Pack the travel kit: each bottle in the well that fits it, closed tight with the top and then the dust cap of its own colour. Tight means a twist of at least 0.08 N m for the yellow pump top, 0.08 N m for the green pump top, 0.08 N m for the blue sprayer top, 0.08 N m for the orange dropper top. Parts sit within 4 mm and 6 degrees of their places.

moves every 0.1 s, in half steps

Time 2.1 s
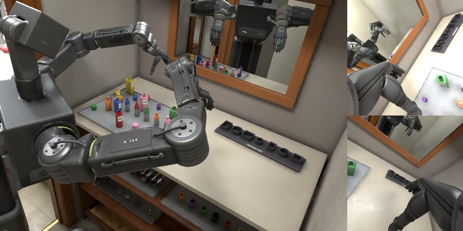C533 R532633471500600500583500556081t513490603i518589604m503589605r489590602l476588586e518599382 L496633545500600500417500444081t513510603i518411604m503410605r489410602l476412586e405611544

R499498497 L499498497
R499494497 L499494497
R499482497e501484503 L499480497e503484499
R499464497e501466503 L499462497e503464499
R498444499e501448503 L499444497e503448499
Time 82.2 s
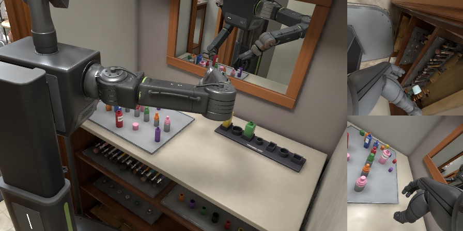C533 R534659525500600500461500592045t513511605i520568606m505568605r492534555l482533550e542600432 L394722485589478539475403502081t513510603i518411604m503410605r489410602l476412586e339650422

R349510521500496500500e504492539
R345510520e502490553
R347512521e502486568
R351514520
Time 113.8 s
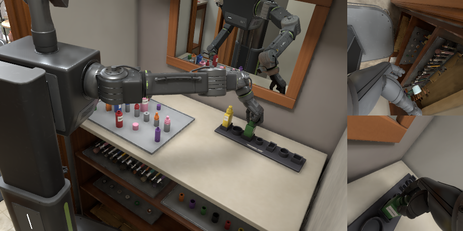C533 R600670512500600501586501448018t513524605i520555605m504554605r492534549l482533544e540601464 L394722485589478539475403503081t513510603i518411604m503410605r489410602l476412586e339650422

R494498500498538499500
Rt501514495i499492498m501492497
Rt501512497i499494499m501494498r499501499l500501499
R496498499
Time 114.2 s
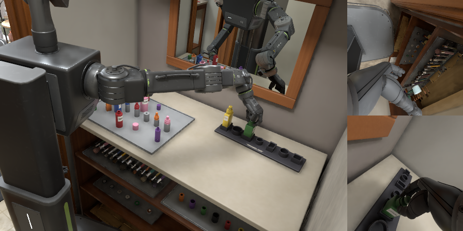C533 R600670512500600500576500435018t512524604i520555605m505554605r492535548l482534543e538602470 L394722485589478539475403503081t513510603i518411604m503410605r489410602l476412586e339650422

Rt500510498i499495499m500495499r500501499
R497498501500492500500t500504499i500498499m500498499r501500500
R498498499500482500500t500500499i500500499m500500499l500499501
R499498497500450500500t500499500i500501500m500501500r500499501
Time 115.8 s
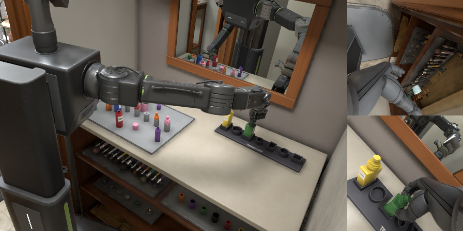C533 R600670511500600497539503592034t512516605i520562605m505563606r492533555l482533549e543603441 L394722485589478539475403502081t513510603i518411604m503410605r489410602l476412586e339650422

R498496506506432500500
hold
hold
hold
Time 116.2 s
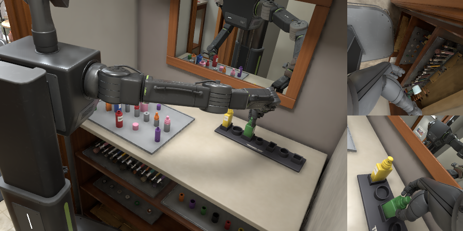C533 R600670512500600500510500599034t512516605i520562605m505563606r492533555l482533550e542606448 L394722485589478539475403503081t513510603i518411604m503410605r489410602l476412586e339650422

hold
Rt500503500i500498500m500497500
Rt500505500i500495500m500494500
Rt500505500i500495500
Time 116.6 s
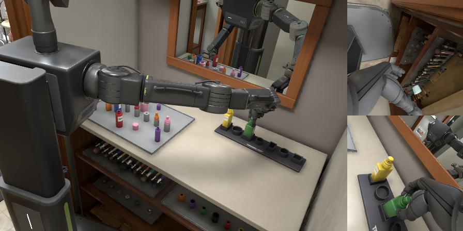C533 R600670512500600500510500599029t512519605i520560605m505560606r492533555l482533550e542606448 L394722485589478539475403502081t513510603i518411604m503410605r489410602l476412586e339650422

Rt500505500i500495500m500494500
Rt500505500i500495500m500494500
Ri500495500m500494500
Rt501504499i499498500m500498499
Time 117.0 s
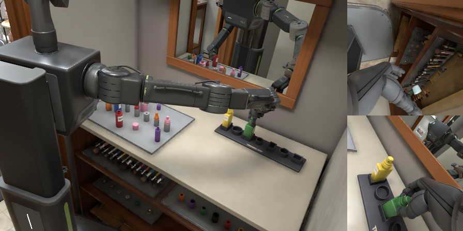C533 R600670512500600500510500599020t512522605i520555606m506554606r492533555l482533550e542606448 L394722485589478539475403502081t513510603i518411604m503410605r489410602l476412586e339650422

Rt501512496i499496498m500495497r500501498l500500499
Rt502520493i499492497m499492496r500500497l501500498
Rt502521493i499490497m499490496
R496496499500504500500i498489497r500500498l501500498
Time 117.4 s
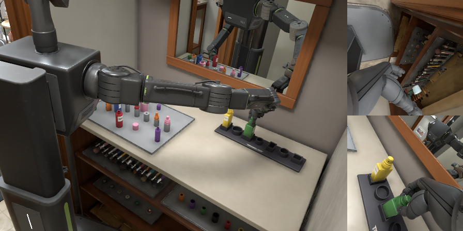C533 R600670512500600500510500599018t513524604i521555605m505554605r492534553l483533548e542606448 L394722485589478539475403502081t513510603i518411604m503410605r489410602l476412586e339650422

R496496499498532499500m500489496r500500498l500500498
R497496497498568499500r500500498l500500498
R497498497500596500500t502520493m500490496r500500498l500500498
R494496498503606499500e502470454 Le500500500
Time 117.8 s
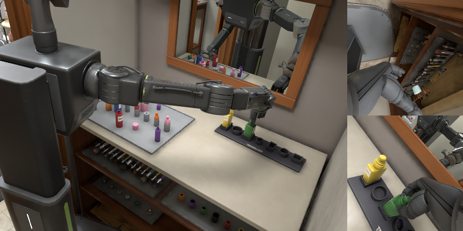C533 R600670512499600498538502592018t513524604i520554605m505553605r492534551l483533546e543603441 L394722485589478539475403502081t513510603i518411604m503410605r489410602l476412586e339650422

R494498500503606499500r499500498l500501498
R495496503503614499500
R497496503501626498500
R499496502499638496500r500501499l500501499
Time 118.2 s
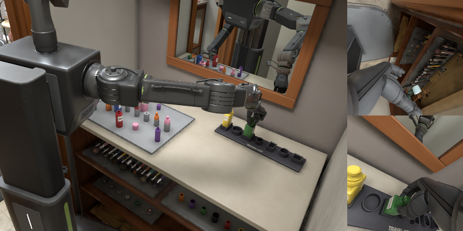C533 R600670512498600499585502552018t512524604i520554605m505554605r491534549l482534544e543600439 L394722485589478539475403502081t513510603i518411604m503410605r489410602l476412586e339650422

R501496503499644496500
R499496502499626496500
R497496501499596497500
R496498501496570499500t502520493r500501499l500501499
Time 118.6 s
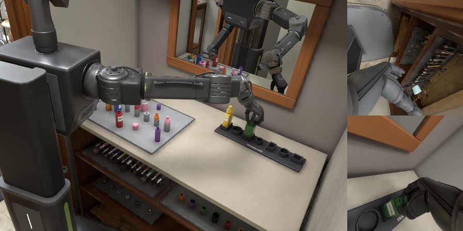C533 R600670512500600501599501484018t512524604i520554605m505553605r492534548l482534543e542600452 L394722485589478539475403503081t513510603i518411604m503410605r489410602l476412586e339650422

R496498499498556499500
R496498499498552499500e488502559
R496496499498550499500
R497496501498550499500
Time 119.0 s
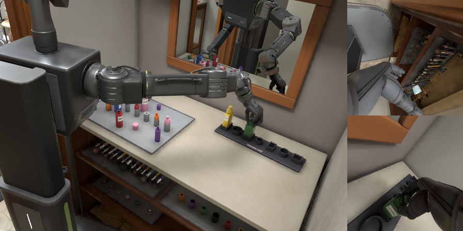C533 R600670512500600500591500458018t512524604i520554605m505553605r492535547l482535542e540601461 L394722485589478539475403502081t513510603i518411604m503410605r489410602l476412586e339650422

R497496501498548499500
R497498501500538500500
R496498499
R496498499500510500500
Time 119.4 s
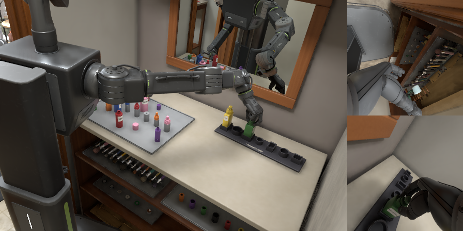C533 R600670512500600500577500437017t510524604i520554605m505554606r492535547l482535542e538603469 L394722485589478539475403503081t513510603i518411604m503410605r489410602l476412586e339650422

hold
hold
Rt506520493m499489495r500501500
R498498499500498500500t504513496i499494498m500493497
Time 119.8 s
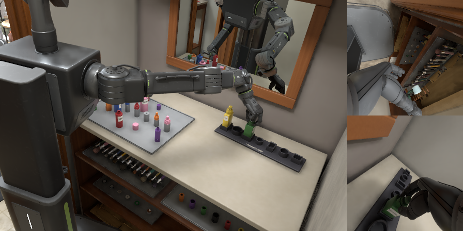C533 R600670512500600500576500435017t510524604i520554605m505554606r492536547l482535542e538603470 L394722485589478539475403503081t513510603i518411604m503410605r489410602l476412586e339650422

R496498499500490500500t501503499i500499499m500498499r499500500
R496498499500470500500t500499500i500501500m500501500r500499500
R499498497500432500500t500499500i500501500m500501500
R499498497500396500500t500499500i500502500m500502500
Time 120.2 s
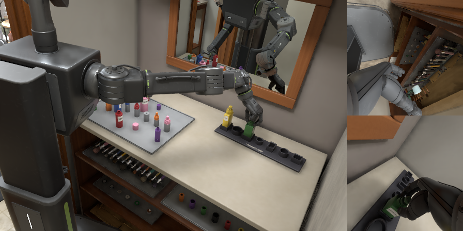C533 R600670512500600500584500447021t510522604i520556605m505556606r492535547l482535542e539602465 L394722485589478539475403503081t513510603i518411604m503410605r489410602l476412586e339650422

R497498497500370500500t500498500i500502500m500503500
R494496498502360501500t500494500i500506500m500508500r500500502l500499501e519490374
R494496498502356501500t501495500m500506500r500499505l500498504
R494496498502360501500t502497500l500499503
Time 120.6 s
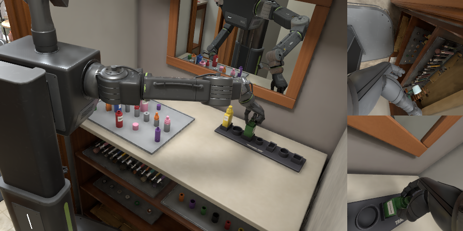C533 R600670512499600499598501518032t510517604i520561605m505562606r492535549l482534544e543600446 L394722485589478539475403502081t513510603i518411604m503410605r489410602l476412586e339650422

R496498499502368501500l500500504
R499496497503380499500r500500502l501499503
R503494499505408497500t501500500m500499499l501499503
R504494501505444497500r500500502l501499502
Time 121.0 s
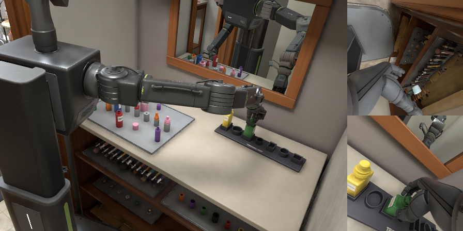C533 R599670512499600498565502576033t512517604i520562605m505563605r492534553l482533548e543601438 L394722485589478539475403502081t513510603i518411604m503410605r489410602l476412586e339650422

hold
Rr500500502l500500501
hold
hold
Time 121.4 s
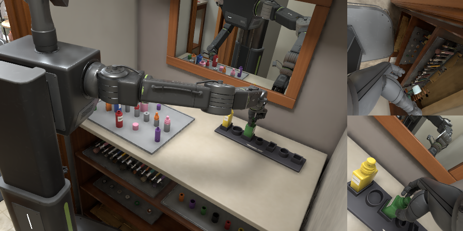C533 R600670512500600500556500583033t512517604i520562605m505562605r492534555l482533550e543602439 L394722485589478539475403502081t513510603i518411604m503410605r489410602l476412586e339649422

Rt500503500i500497500m500498500
Rt500504500i500495500m500496500
Rt500504500
Rt500504500i500495500m500496500
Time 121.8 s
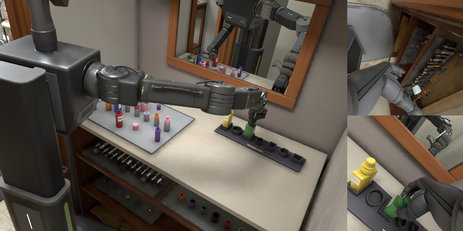C533 R600670512500600500556500583026t513520604i520558605m505559605r492534555l482533550e543602439 L394722485589478539475403502081t513510603i518411604m503410605r489410602l476412586e339649422

Rt500503500i500495500m500496500
Rt500503500i500495500m500496500
Rt500499500i500495500m500496500
Rt500504499i499498499m500499499
